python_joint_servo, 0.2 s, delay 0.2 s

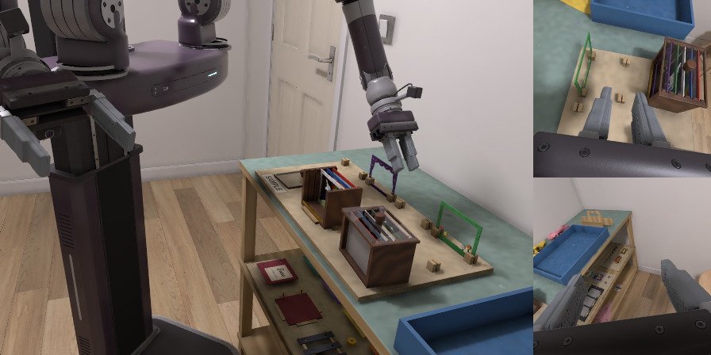R joints 82 -9 64 118 -70 -65 -171, 288 -434 354, 90 -23 -38, -26 -97 -1, 94. L joints 13 51 30 77 98 38 31, 579 168 178, 50 -52 -70, -72 -70 0, 28. Torso joints 859. Base. Camera 668 -784 543, -37 83 -41, 91 42 4
right.servo_j([1.428, -0.161, 1.112, 2.058, -1.226, -1.137, -2.992])
right.gripper.move(0.094)
left.servo_j([0.227, 0.888, 0.529, 1.343, 1.705, 0.670, 0.546])
left.gripper.move(0.028)
torso.move(0.859)
base.move(0.000, 0.000, 0.000)

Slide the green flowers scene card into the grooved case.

right.servo_j([1.430, -0.161, 1.112, 2.059, -1.227, -1.138, -2.992])
left.servo_j([0.194, 1.237, 0.237, 1.017, 1.421, 0.660, 0.961])
left.gripper.move(0.033)
base.move(0.000, 0.000, -0.001)
